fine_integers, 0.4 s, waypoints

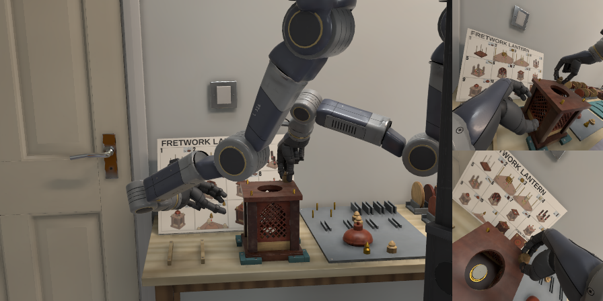R 486 -45 188, 0 1 -100, 92 -38 0, 18, tips 14 30 124, 24 63 126, 6 61 125, -10 42 56, -22 42 51. L 501 165 144, -35 -80 -49, -84 51 -22, 51, tips 15 -14 125, 24 -80 126, 6 -80 126, -10 -40 66, -21 -39 59. Base. Camera -662 887 581, 82 -53 -21, -54 -84 -3
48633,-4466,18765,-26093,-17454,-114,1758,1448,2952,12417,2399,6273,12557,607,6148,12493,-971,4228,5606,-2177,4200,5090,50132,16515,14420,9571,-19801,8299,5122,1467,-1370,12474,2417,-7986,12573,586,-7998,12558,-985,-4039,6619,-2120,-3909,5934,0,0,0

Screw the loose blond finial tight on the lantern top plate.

48679,-4410,18712,-30198,-8716,69,256,1834,5048,11709,2175,5069,12146,592,5384,12192,-990,4176,5666,-2113,4182,5099,50177,16585,14379,9572,-19795,8298,5199,1455,-1387,12475,2416,-8006,12574,580,-7992,12549,-987,-4045,6617,-2095,-3902,5939,19,-27,6
